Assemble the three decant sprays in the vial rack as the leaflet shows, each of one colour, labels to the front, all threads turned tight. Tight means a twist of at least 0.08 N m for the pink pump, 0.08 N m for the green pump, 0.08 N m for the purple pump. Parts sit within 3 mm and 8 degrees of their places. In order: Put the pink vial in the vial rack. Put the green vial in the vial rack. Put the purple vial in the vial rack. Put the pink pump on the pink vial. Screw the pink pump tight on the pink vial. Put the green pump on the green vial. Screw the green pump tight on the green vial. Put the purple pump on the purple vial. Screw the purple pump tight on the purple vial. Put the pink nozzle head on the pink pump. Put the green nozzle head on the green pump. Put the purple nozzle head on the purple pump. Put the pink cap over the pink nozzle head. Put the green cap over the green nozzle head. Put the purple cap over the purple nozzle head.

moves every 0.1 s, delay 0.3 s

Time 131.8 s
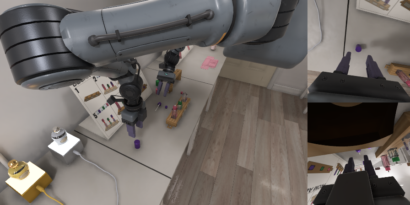C540 R511646440474571435592497461030e573540517 L483635366501600500547500588046e464523306

R499507498
R499503499
hold
hold
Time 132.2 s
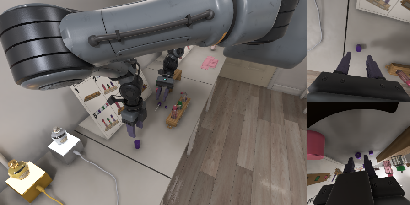C540 R510652438474571434592497461030e570545513 L483635365501600500547500588046e464523307

hold
R500501499
R499502498
R499503497
R499503496
R499503496
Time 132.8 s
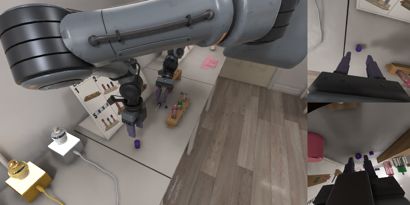C540 R510653437474571434592498461030e569546513 L483635366501600500547500588046e464523306

R498503496
R498504496
R498504496
R499503497
